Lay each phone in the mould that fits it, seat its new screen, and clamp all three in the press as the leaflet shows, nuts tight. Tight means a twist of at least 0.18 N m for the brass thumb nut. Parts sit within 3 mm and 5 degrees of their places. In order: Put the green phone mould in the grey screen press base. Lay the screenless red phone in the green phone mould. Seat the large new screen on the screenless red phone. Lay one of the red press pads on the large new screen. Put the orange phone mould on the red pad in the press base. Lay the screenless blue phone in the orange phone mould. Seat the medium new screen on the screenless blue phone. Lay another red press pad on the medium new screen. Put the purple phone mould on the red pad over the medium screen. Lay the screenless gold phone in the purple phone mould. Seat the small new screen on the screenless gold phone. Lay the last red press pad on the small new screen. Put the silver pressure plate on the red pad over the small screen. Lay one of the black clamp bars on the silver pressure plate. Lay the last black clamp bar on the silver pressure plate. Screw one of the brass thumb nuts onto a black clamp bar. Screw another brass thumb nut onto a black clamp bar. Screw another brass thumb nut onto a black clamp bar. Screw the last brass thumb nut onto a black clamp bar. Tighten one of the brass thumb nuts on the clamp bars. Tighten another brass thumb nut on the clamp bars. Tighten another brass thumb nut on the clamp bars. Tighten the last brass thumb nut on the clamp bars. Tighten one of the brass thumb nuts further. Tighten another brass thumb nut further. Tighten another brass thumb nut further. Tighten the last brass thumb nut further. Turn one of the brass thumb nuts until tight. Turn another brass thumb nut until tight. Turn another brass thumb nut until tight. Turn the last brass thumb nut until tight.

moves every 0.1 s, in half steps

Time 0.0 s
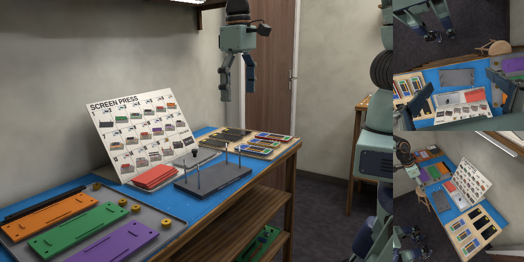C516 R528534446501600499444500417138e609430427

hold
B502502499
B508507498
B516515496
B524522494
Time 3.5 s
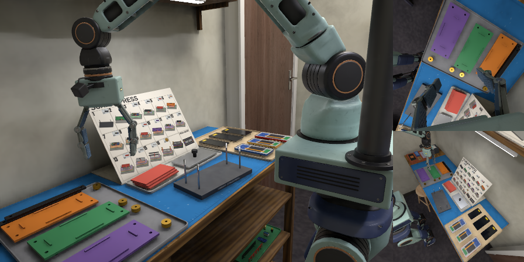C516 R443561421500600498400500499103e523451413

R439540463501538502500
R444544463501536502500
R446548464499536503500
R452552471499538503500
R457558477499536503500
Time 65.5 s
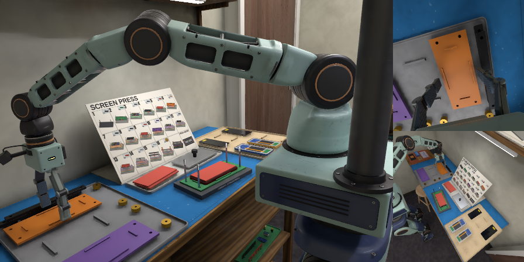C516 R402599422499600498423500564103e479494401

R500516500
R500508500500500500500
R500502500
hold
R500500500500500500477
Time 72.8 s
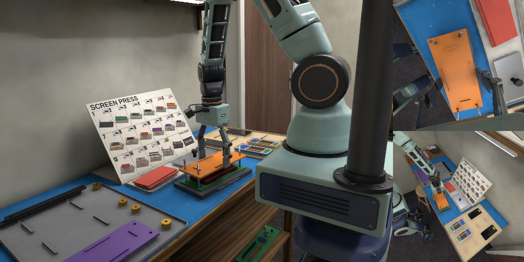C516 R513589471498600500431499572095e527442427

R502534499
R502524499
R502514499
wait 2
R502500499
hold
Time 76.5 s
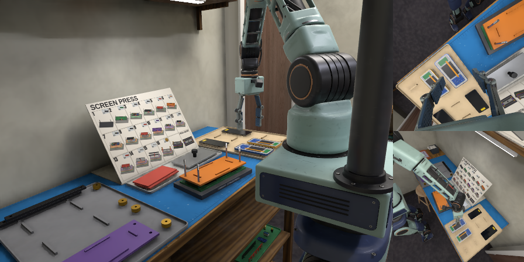C516 R550576527501600498415500448081e550449455

R529548535502462499500
R521556528500464500500
R513564518500464500500
R510566511503468501500
R504550504503480501500
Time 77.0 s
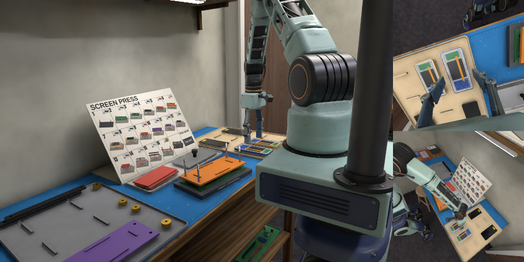C516 R554592532501600498436499423081e555459467

R501532502502490499500
R498516501
R499510498
hold
hold
hold
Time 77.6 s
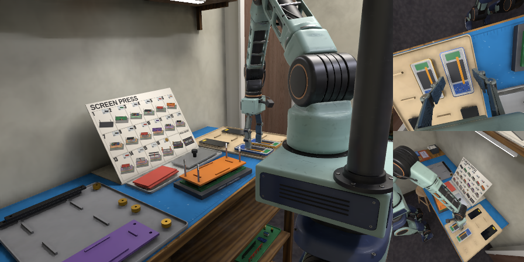C516 R554595532501600499438500422081e555462469

hold
hold
R501506502
R501512502
R501516502
R499516503
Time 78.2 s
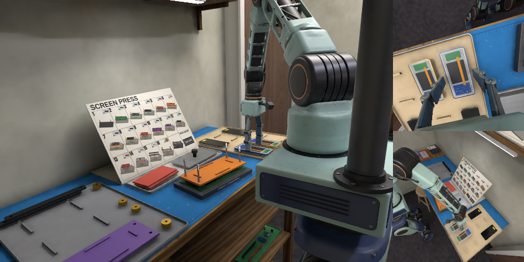C516 R554598532501600499438500422081e555463470

R498514501
R500512500
hold
hold
R500500500501500502476
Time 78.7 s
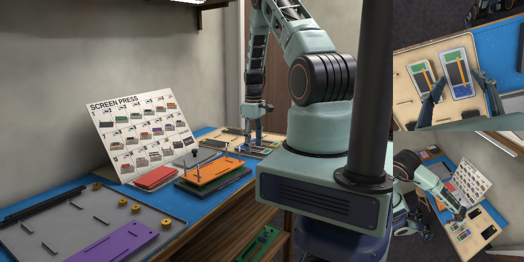C516 R554600532501600499438500422081e555464472

hold
R500500500500500500500
hold
hold
hold
hold
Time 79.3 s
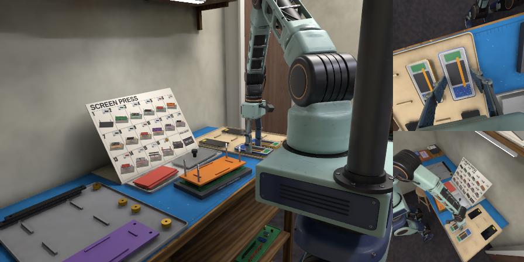C516 R554600532501600499438500422070e555464472

hold
R500488500
R500472500500502500500
R499452498500514500500
R498436496500528500500e482468469
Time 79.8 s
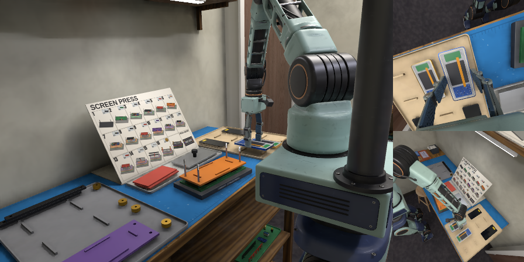C516 R554592532501600499432500427070e555461469

R496432493500534500500
R492436488498536501500
R487442484497536499500
R483450479497536499500
R479458472500536500500
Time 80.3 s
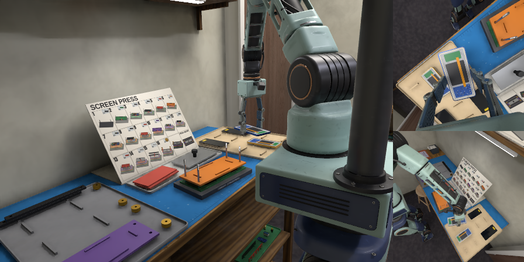C516 R552577528500600499411500454070e550452459

R478464469500536500500
R473472464500536500500
R469480460500536500500
R465486453497536499500
R462490447497536499500
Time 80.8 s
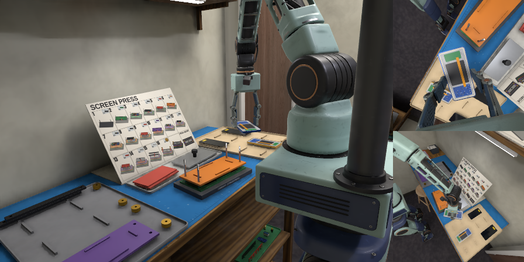C516 R544570517500600498401500487070e546445448

R459496445500536500500
R457498441500536500500
R458500438498534501500
R458500438498536501500
R454500440498536501500
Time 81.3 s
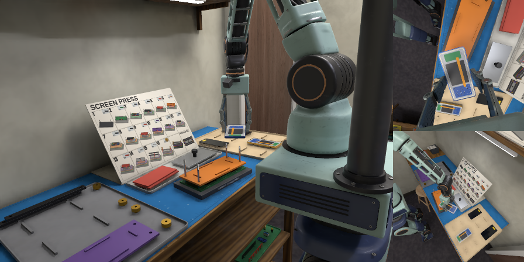C516 R533570501499600499402500521070e541440436

R453500438500536500500
R453500438500536500500
R454498440498536501500
R454498440497536499500
R456498439498536501500
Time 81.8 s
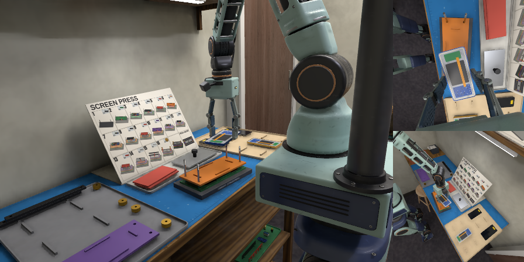C516 R521570484499600499415500553070e539437425

R460504442500536500500
R465512448500536500500
R472526458498528501500
R478542466498518501500
R487560479
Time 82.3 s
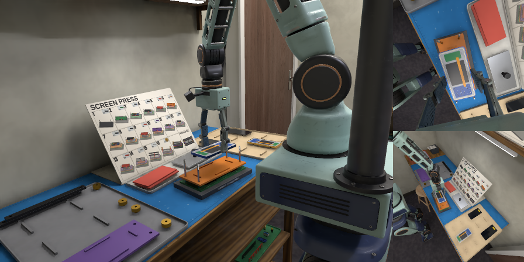C516 R513578472499600499431500572070e534437420

R493570490500504500500
R496554497
R500530500
R500512500
R500508500
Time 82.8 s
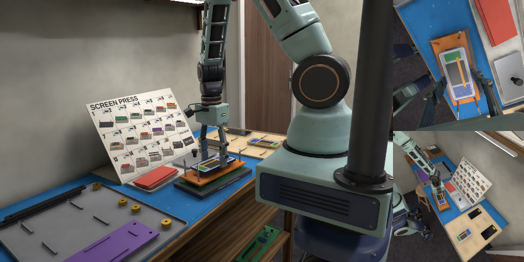C516 R513588471499600499431500573070e527443427

hold
R500500500
hold
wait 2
R500502500
R500506500500498500500
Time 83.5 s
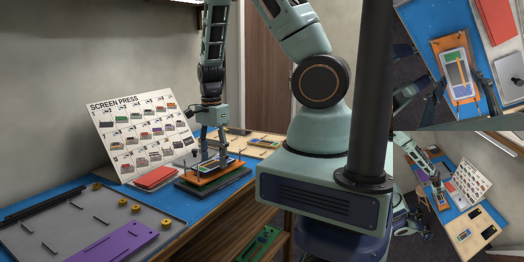C516 R513589471499600499431500573070e526443427

R500508500
R500508500
R500508500
R500508500
R500506500
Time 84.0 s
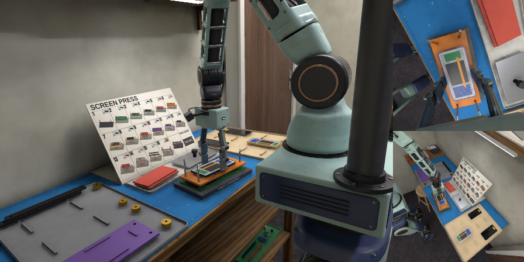C516 R513591471499600499431500572070e525444429

R499508498
R500500500
hold
hold
hold
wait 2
